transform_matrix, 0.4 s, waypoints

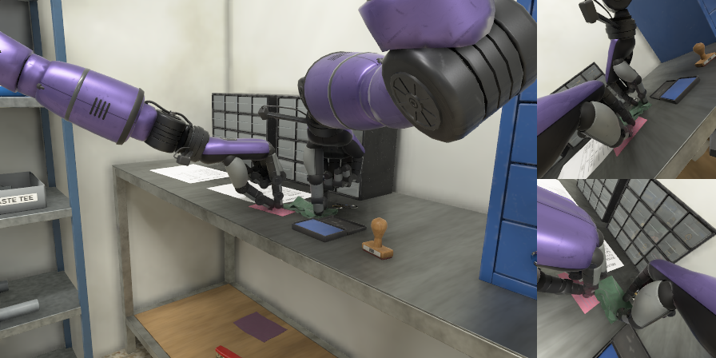R 709 -526 907, 1 0 -100, 97 -25 1, 8, tips 27 60 217, 27 111 219, 11 76 128, -17 71 114, -37 68 103. L 712 -395 907, 21 -42 -88, -39 79 -47, 0, tips 24 -75 213, 37 -91 220, 4 -76 128, -17 -70 114, -38 -69 103. Camera -349 -502 1207, 97 11 -22, 11 -99 1
right matrix: 0.251 0.968 0.011 0.709 0.968 -0.251 0.004 -0.526 0.007 0.010 -1.000 0.907; gripper: 0.008; thumb: 0.027 0.060 0.217; index: 0.027 0.111 0.219; middle: 0.011 0.076 0.128; ring: -0.017 0.071 0.114; little: -0.037 0.068 0.103
left matrix: -0.897 -0.387 0.215 0.712 -0.442 0.793 -0.420 -0.395 -0.008 -0.471 -0.882 0.907; gripper: 0.000; thumb: 0.024 -0.075 0.213; index: 0.037 -0.091 0.220; middle: 0.004 -0.076 0.128; ring: -0.017 -0.070 0.114; little: -0.038 -0.069 0.103

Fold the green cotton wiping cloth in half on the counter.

right matrix: 0.251 0.968 0.012 0.709 0.968 -0.251 0.002 -0.526 0.005 0.011 -1.000 0.904; gripper: 0.009; thumb: 0.026 0.059 0.218; ring: -0.017 0.071 0.113; little: -0.037 0.069 0.102
left matrix: -0.919 -0.345 0.189 0.704 -0.393 0.813 -0.430 -0.379 -0.005 -0.469 -0.883 0.905; thumb: 0.025 -0.074 0.213; index: 0.038 -0.082 0.217; middle: 0.004 -0.076 0.118; ring: -0.017 -0.071 0.106; little: -0.036 -0.070 0.095
